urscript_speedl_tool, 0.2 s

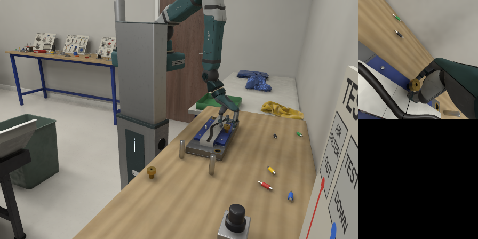R 229 419 1017, -10 99 -14, 84 1 -54, 24, tips 16 20 124, 14 75 127, 6 43 74. Base. Camera 490, 1 36 93, 100 -4 0

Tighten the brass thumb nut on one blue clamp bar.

speedl(in_tool([0.002, 0.001, 0.007, 0.00, 0.00, 0.00]), a=5)
rq_move(253)
set_thumb([-0.005, 0.018, -0.004])
set_index([0.000, 0.000, 0.000])
set_middle([0.000, 0.000, 0.000])
set_base([0.000, 0.000, 0.00])
